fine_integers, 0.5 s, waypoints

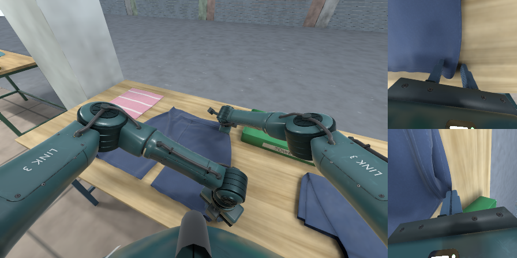R 716 -180 824, 59 -26 -77, 69 -33 64, 2. L 301 -64 819, 10 9 -99, -69 -71 -14, 41. Base. Head 0 42. Camera 113 0 1345, 74 0 -67, 0 -100 0
71605,-18001,82395,21213,13506,5109,183,30146,-6445,81941,-27975,11293,-906,4052,0,0,0,-13,7339

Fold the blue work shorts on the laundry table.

71603,-18009,82376,21212,13502,5108,328,30164,-6447,81605,-27970,11295,-914,4052,-7,-14,2,-13,7347
